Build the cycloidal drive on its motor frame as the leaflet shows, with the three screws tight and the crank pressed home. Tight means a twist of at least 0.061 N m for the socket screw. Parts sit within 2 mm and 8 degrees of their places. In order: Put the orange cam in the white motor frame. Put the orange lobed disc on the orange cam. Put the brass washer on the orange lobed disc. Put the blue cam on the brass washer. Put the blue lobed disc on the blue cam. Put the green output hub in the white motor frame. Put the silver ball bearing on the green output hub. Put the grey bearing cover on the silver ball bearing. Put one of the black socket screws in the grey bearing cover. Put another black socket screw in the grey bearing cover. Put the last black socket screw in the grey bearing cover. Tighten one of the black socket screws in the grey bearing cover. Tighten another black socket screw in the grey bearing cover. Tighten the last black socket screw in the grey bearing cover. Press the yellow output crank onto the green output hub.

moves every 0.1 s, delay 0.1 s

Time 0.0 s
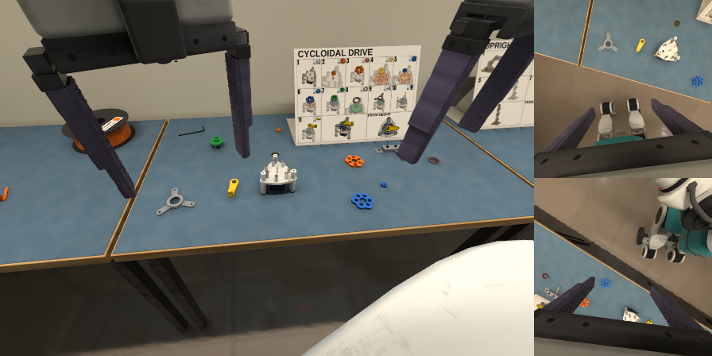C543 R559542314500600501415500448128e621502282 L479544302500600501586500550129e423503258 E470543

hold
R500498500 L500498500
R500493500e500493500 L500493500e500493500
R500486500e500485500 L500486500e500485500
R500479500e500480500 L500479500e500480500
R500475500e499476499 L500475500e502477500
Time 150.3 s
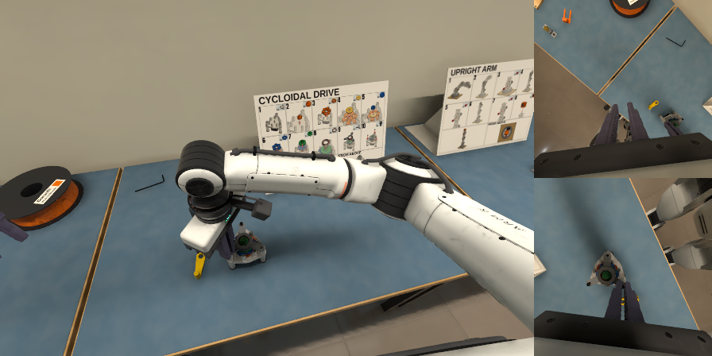C548 R480621304499600501452500412006e554566306 L416569283499600500545500589021e367526230 E491548

R499501500500555500500e499501499
R499501500500556500500e500499500
R499501500500556500500e500502499
R499501500500555500500e500499500
R499501500500555500500e500500500
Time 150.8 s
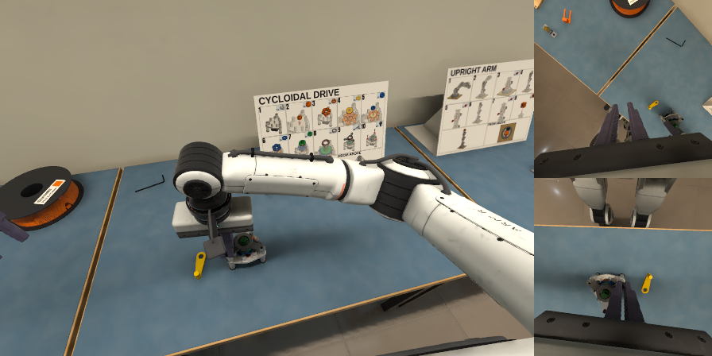C548 R479622303500600501400500497006e553567306 L416570283499600500545500589021e367526230 E491548

R499502501500555501500e501500500
R500502501500555501500e501500500
R500501501500555500500e500505498
R500501501499551500500e498510495
R500501500500532500500e499508496
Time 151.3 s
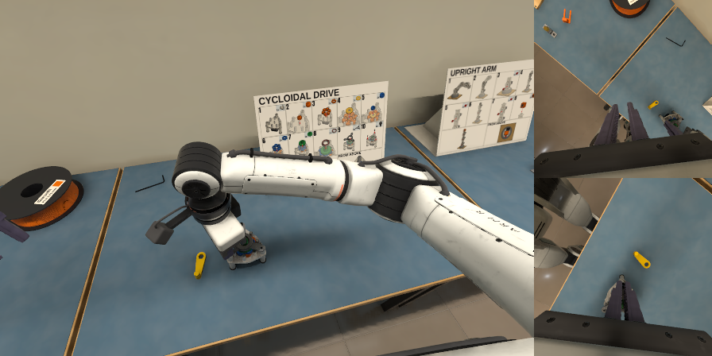C548 R478622303501600501438500578006e552567306 L416570283499600500545500589021e367526230 E491548

R500501500500512500500
hold
R500501500
R500501500500499500509
hold
hold
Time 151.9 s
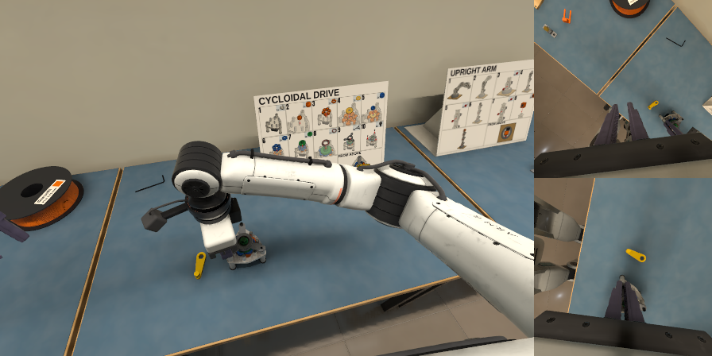C548 R478622303501600500463500593006e552569305 L416570283499600500545500589021e367526230 E491548

R500501500500500500500
R500499500
R500495499
R500490499
R500489500
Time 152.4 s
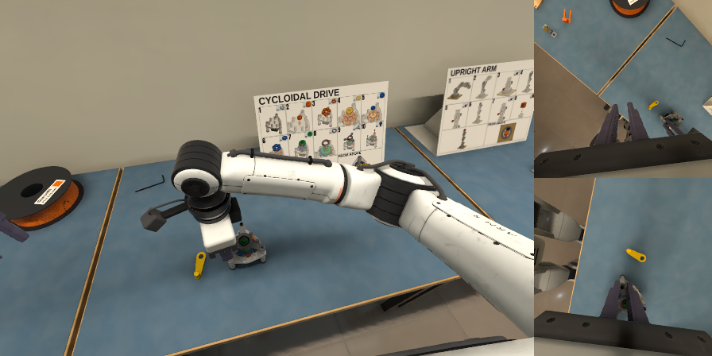C548 R478621303501600500463500593015e552569305 L416570283499600500545500589021e367526230 E491548

R501490501
hold
R500498500
hold
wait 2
R500500500500477500500
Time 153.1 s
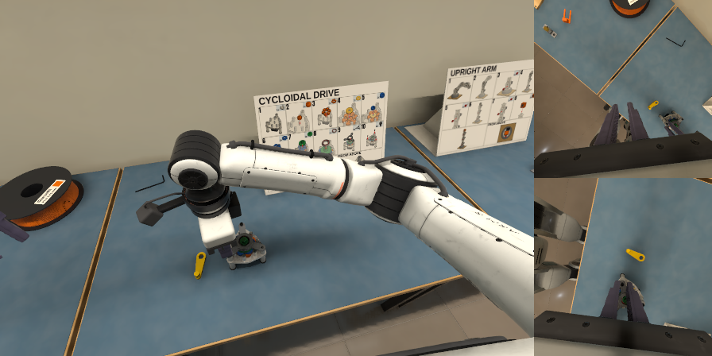C548 R478617303501600500463500593015e552567305 L416570283499600500545500589021e367526230 E491548

R501500500500454500500
R501500501500446500500
R501500501500446500500e504486506
R500500500500446500500e503486506
R501500500500446500500e502488505
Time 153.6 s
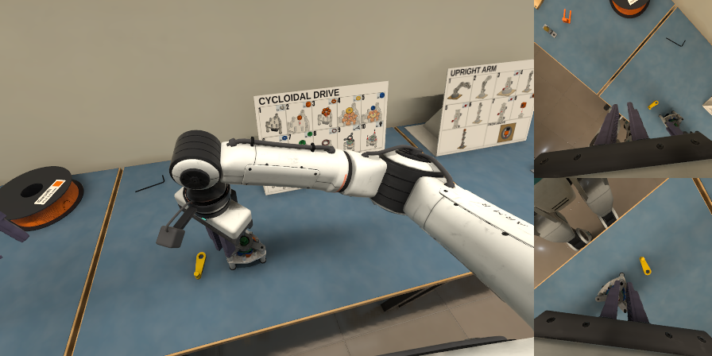C548 R479617303500600501410500543015e553563307 L416570283499600500545500589021e367526230 E491548

R501500500499445500500e502489504
R501500500499445500500
R501500500500446500500
R500500500500446500500
R500500500500446500500
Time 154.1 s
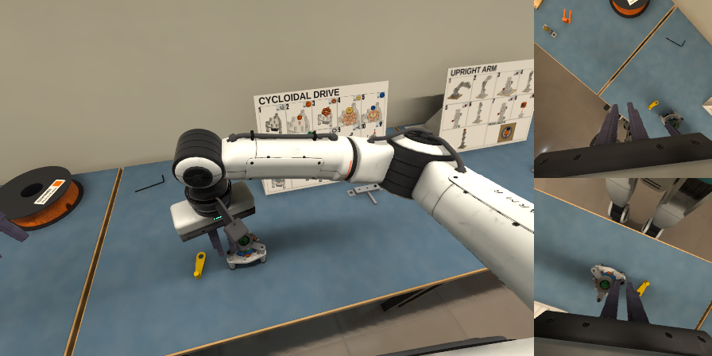C548 R480617304499600500416500445015e554557310 L416569283499600500545500589021e367526230 E491548

R500500500500446500500
R500500500500445500500e500489503
R500500500500445500500
R500501500500446500500
R500502500500446500500
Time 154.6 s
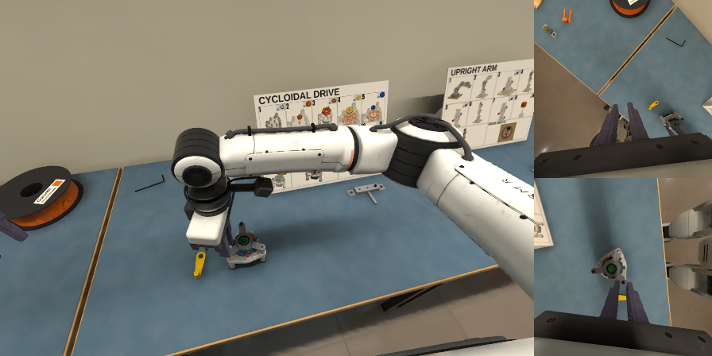C548 R479617304499600500493500400015e554552311 L416569283499600500545500589021e367526230 E491548

R500503500500446500500
R500504500500445500500
R500505500500445500500e500493501
R500506500500446501500e500493501
R500506500500446501500
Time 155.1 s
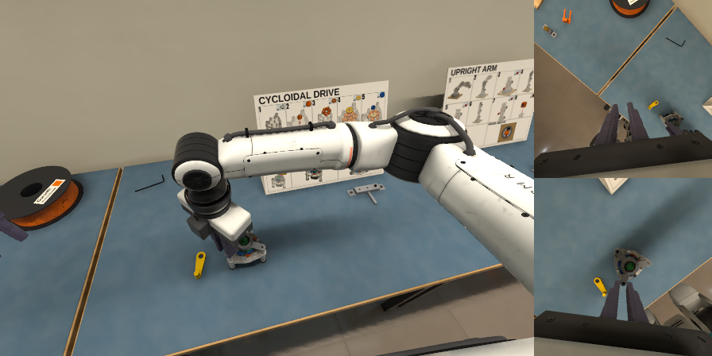C548 R479618304500600499582499443015e553549311 L416569283499600500545500589021e367526230 E491548

R500505501500445500500
R500503501500445500500
R500502500500450500500
R501503499500469500500
R500503499500488500500
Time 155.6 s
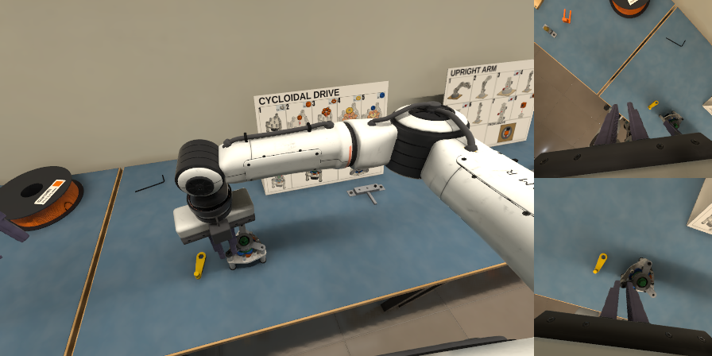C548 R479622304501600499588500547015e553548312 L416570283499600500545500589021e367526230 E491548

hold
hold
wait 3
R500500500500500500494
R501500501
R501500501500500500494
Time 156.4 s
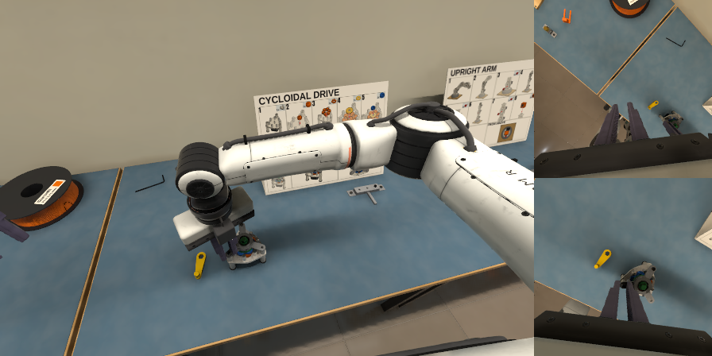C548 R479622304501600499583500556015e553548311 L416570283499600500545500589021e367526230 E491548

hold
R500500500500501500497
hold
hold
R500500500500499501497
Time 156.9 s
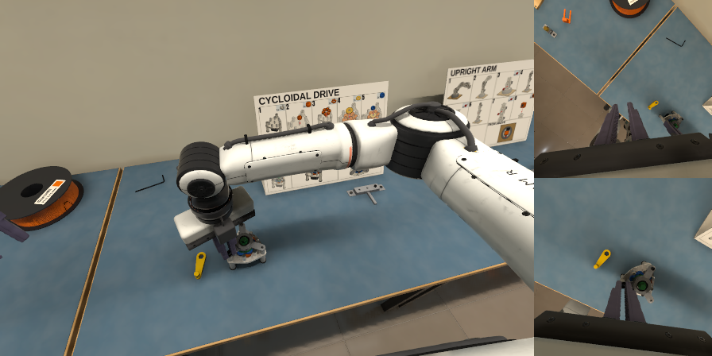C548 R479622304501600499583500555008e554548311 L416570283499600500545500589021e367526230 E491548

hold
R500500500500500500500
hold
hold
hold
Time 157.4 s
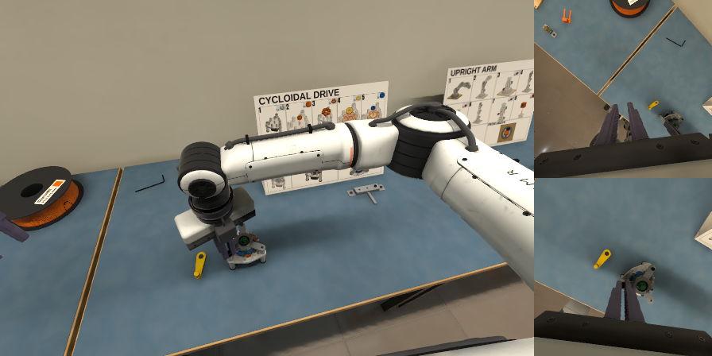C548 R479622304500600499583500556007e554548312 L416570283499600500545500589021e367526230 E491548

hold
R499500500
hold
R498501500
R498503500
hold
R500500500
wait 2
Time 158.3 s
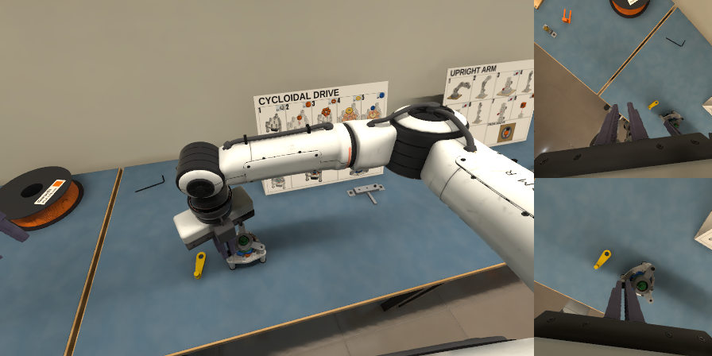C548 R479622304501600499583500556007e553548312 L416570283499600500545500589021e367526230 E491548

hold
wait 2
R499499500
R499498500
hold
hold
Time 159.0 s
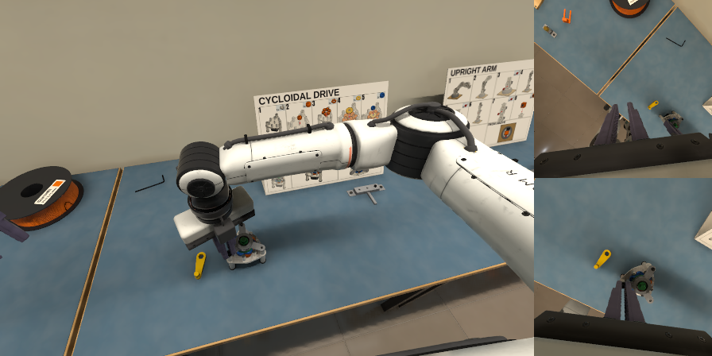C548 R479622304501600499583500556007e553548311 L416570283499600500545500589021e367526230 E491548

hold
hold
hold
R501501500
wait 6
R500501500
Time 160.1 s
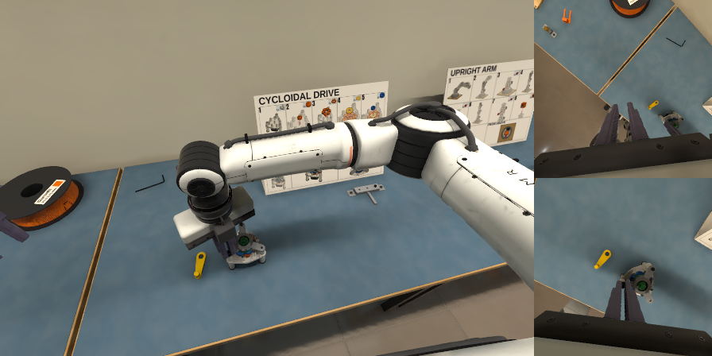C548 R479622304500600499583500556007e554548311 L416570283499600500545500589021e367526230 E491548

R499504500
R499505501
R500500500
hold
hold
